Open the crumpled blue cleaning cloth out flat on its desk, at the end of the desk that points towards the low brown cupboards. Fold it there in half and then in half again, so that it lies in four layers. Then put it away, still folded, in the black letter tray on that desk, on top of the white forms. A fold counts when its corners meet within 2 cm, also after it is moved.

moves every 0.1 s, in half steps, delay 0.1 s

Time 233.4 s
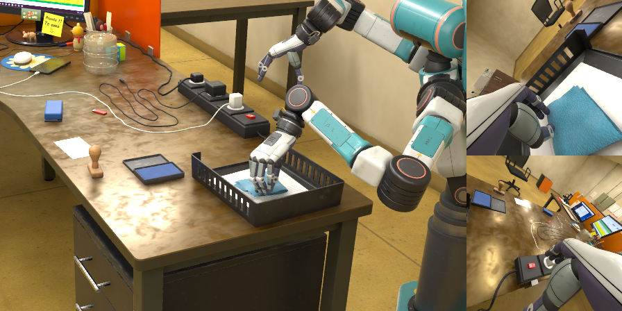C524 R543670765500600500404500527093t515490622i521603619m504605623r487605619l472601598e595636836 L531705667507599487582502557018t515468622i521436623m504436623r487436620l472434608e604682632

L500500504500506500500
L500498504502506501500
L501500503502506501500
R501498498 L502498501500506500500
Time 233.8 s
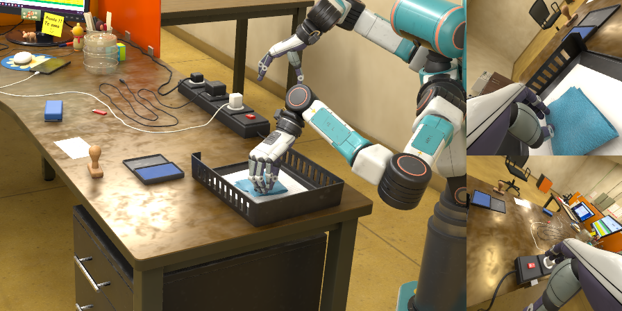C524 R543670765500600500404500527093t515490622i521603619m504605623r487605619l472601598e595636836 L530705668506599487584502553018t515468622i521436623m504436623r487436620l472434608e605680631

hold
L502498501500502500500
hold
L502498501
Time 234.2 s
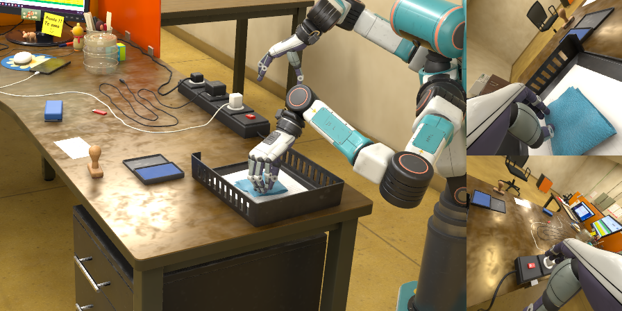C524 R543670765500600500404500527093t515490622i521603619m504605623r487605619l472601598e596636836 L531705669506599486586502551018t515468622i521436623m504436623r487436620l472434608e605679630

R500500500
R500500500 L501500498
hold
hold
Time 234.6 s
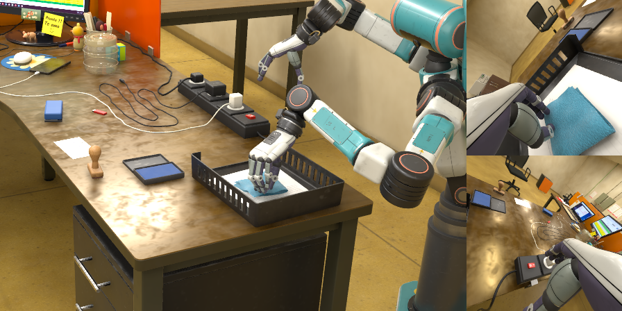C524 R543670765500600500404500527093t515490622i521603619m504605623r487605619l472601598e595636836 L531705669506599486586502551018t515468622i521436623m504436623r487436620l472434608e606679630

L503490488507500504500
L506482480513500506500e552380472
L508486477517500506500e566324483
L509496475523498508500e570336498
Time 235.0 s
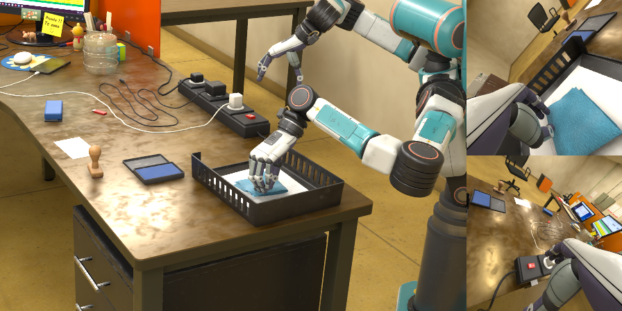C524 R543670765501600500404501527093t515490622i521603619m504605623r487605619l472601598e595635836 L531703667504600491586501551018t515468622i521436623m504436623r487436620l472434608e611667627

L506504476523496508500
R499496502 L503506485513498506500
L499512497
R500500500 L496514507
